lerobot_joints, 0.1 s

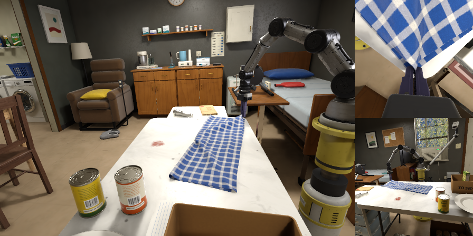R joints 58 42 19 83 0 36 -93, 261 -418 28, 0 0 -100, 58 -82 0, 2. Camera 476 694 419, 16 -93 -34, -99 -14 -6
{"j1.pos": 58.1, "j2.pos": 41.7, "j3.pos": 18.7, "j4.pos": 83.4, "j5.pos": 0.1, "j6.pos": 36.1, "j7.pos": -93.4, "grip.pos": 3}

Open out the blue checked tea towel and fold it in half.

{"j1.pos": 58.4, "j2.pos": 42.1, "j3.pos": 19.0, "j4.pos": 83.2, "j5.pos": 0.1, "j6.pos": 35.6, "j7.pos": -94.5, "grip.pos": 0}
